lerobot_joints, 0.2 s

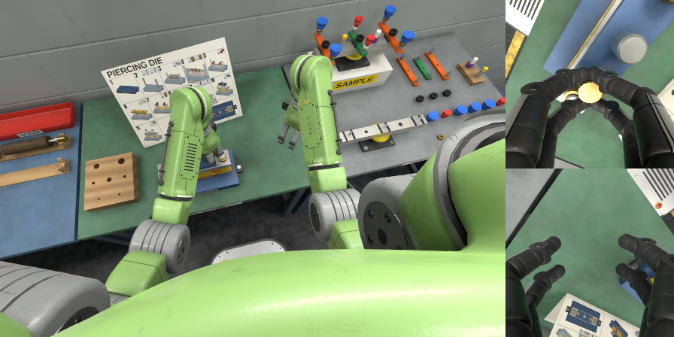R joints 5 -27 71 67 123 144 -18, 446 -233 189, 0 0 -100, -72 70 -1, 60, tips 18 -38 146, 18 38 147, -18 38 147, -18 -38 147. L joints -23 -11 49 73 123 144 1, 448 44 158, -1 1 -100, 82 58 0, 0, tips 19 4 146, 18 -7 146, -18 -5 146, -18 7 145. Torso joints 845. Base. Head -13 67. Camera 89 -15 847, 38 -9 -92, -23 -97 0
{"right_j1.pos": 5.4, "right_j2.pos": -26.8, "right_j3.pos": 70.7, "right_j4.pos": 67.3, "right_j5.pos": 122.9, "right_j6.pos": 143.9, "right_j7.pos": -18.2, "right_grip.pos": 48, "right_thumb_x.pos": 18.1, "right_thumb_y.pos": -38.0, "right_thumb_z.pos": 146.4, "right_index_x.pos": 18.4, "right_index_y.pos": 38.5, "right_index_z.pos": 146.8, "right_middle_x.pos": -18.4, "right_middle_y.pos": 38.5, "right_middle_z.pos": 146.5, "right_ring_x.pos": -18.4, "right_ring_y.pos": -38.2, "right_ring_z.pos": 146.6, "left_j1.pos": -22.8, "left_j2.pos": -10.8, "left_j3.pos": 48.8, "left_j4.pos": 72.6, "left_j5.pos": 122.7, "left_j6.pos": 144.3, "left_j7.pos": 0.8, "left_grip.pos": 0, "left_thumb_x.pos": 19.3, "left_thumb_y.pos": 4.5, "left_thumb_z.pos": 145.8, "left_index_x.pos": 18.4, "left_index_y.pos": -6.9, "left_index_z.pos": 145.9, "left_middle_x.pos": -18.4, "left_middle_y.pos": -5.2, "left_middle_z.pos": 145.8, "left_ring_x.pos": -18.4, "left_ring_y.pos": 6.9, "left_ring_z.pos": 145.4, "t1.pos": 845.0, "forward.pos": 0.0, "left.pos": 0.0, "turn_left.pos": 0.0, "pan.pos": -13.4, "tilt.pos": 67.1}

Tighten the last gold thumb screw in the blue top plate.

{"right_j1.pos": 5.3, "right_j2.pos": -26.7, "right_j3.pos": 70.6, "right_j4.pos": 67.3, "right_j5.pos": 122.9, "right_j6.pos": 143.9, "right_j7.pos": -18.1, "right_grip.pos": 48, "right_thumb_x.pos": 18.1, "right_thumb_y.pos": -38.4, "right_thumb_z.pos": 146.4, "right_index_x.pos": 18.4, "right_index_y.pos": 38.4, "right_index_z.pos": 146.9, "right_middle_x.pos": -18.4, "right_middle_y.pos": 38.8, "right_middle_z.pos": 146.6, "right_ring_x.pos": -18.4, "right_ring_y.pos": -38.8, "right_ring_z.pos": 146.7, "left_j1.pos": -22.6, "left_j2.pos": -13.4, "left_j3.pos": 53.5, "left_j4.pos": 69.4, "left_j5.pos": 125.4, "left_j6.pos": 140.8, "left_j7.pos": -25.2, "left_grip.pos": 0, "left_thumb_x.pos": 18.1, "left_thumb_y.pos": -4.5, "left_thumb_z.pos": 141.5, "left_index_x.pos": 18.4, "left_index_y.pos": 9.2, "left_index_z.pos": 138.0, "left_middle_x.pos": -18.4, "left_middle_y.pos": 9.6, "left_middle_z.pos": 137.8, "left_ring_x.pos": -18.4, "left_ring_y.pos": -6.1, "left_ring_z.pos": 139.3, "t1.pos": 845.1, "forward.pos": 0.1, "left.pos": 0.1, "turn_left.pos": 0.0, "pan.pos": -13.4, "tilt.pos": 67.0}
